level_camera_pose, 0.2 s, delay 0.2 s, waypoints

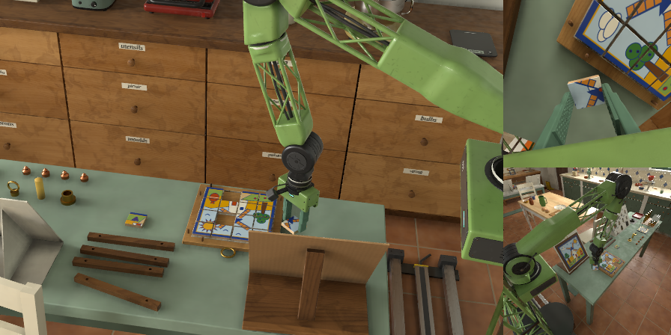R 176 1215 1402, 0 100 0, -65 0 76, 49. Base. Camera 1262, 3 59 81, 100 -5 0
R544804601500600500435500576049 B500500500

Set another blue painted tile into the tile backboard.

R537804602500600500463500593043
